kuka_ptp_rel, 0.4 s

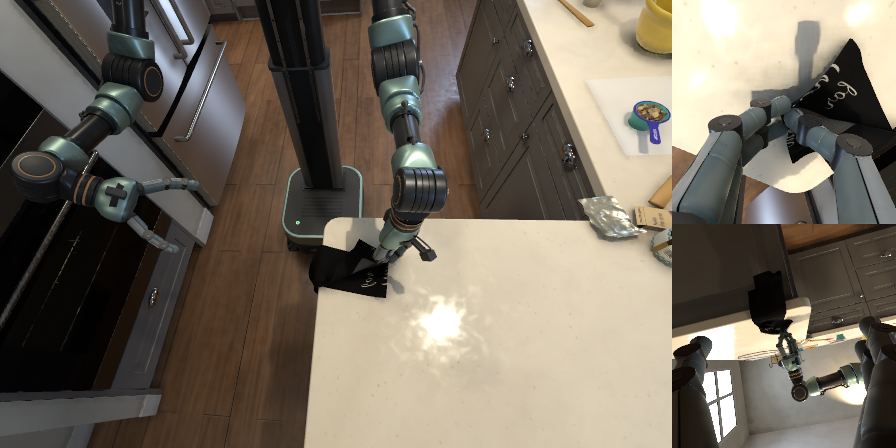R joints 30 13 71 65 -102 -163, 563 -158 1056, -3 79 -61, -98 9 16, 126, tips 0 -75 145, 12 74 147, -12 74 147. L joints 32 10 65 17 -94 126, 599 289 951, 7 -14 -99, 63 -76 15, 0, tips 0 9 145, 12 -2 148, -12 -3 146. Torso joints 875. Camera 859 242 1586, -47 -11 -88, -6 99 -9

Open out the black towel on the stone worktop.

R: PTP_REL {A1 -3.00, A2 5.34, A3 8.77, A4 1.52, A5 -1.77, A6 -0.61}
L: PTP_REL {A1 0.16, A2 1.03, A3 -0.63, A4 0.85, A5 0.32, A6 -0.39}
